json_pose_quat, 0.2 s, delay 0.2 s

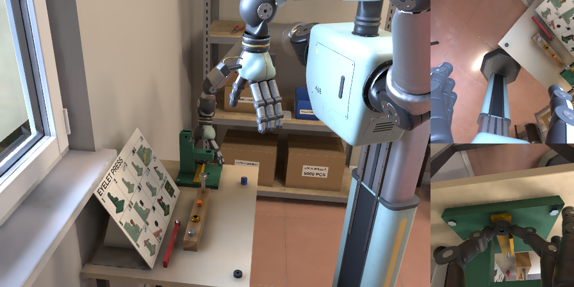R 347 -542 43, 18 38 -91, -90 44 1, 21, tips 0 -20 145, 23 85 142, 0 18 146, -23 79 145. L 402 111 543, 1 0 -100, 24 -97 0, 126, tips 0 76 145, 23 -74 147, 0 -74 147, -23 -74 147. Base. Camera 746 970 944, -26 -85 -47, -96 28 1
{"right": {"position": [0.347, -0.542, 0.043], "rotation": [0.184, -0.514, 0.830, 0.117], "gripper": 0.021, "thumb": [0.000, -0.020, 0.145], "index": [0.023, 0.085, 0.142], "middle": [0.000, 0.018, 0.146], "ring": [-0.023, 0.079, 0.145]}, "left": {"position": [0.402, 0.111, 0.543], "rotation": [0.001, 0.993, 0.122, 0.003], "gripper": 0.126, "thumb": [0.000, 0.076, 0.145], "index": [0.023, -0.074, 0.147], "middle": [0.000, -0.074, 0.147], "ring": [-0.023, -0.074, 0.147]}, "base": [0.000, 0.000, 0.000]}

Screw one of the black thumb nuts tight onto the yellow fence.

{"right": {"position": [0.346, -0.543, 0.043], "rotation": [0.183, -0.514, 0.830, 0.116], "gripper": 0.029, "thumb": [0.000, -0.026, 0.145], "middle": [0.000, 0.023, 0.146], "ring": [-0.023, 0.078, 0.145]}}
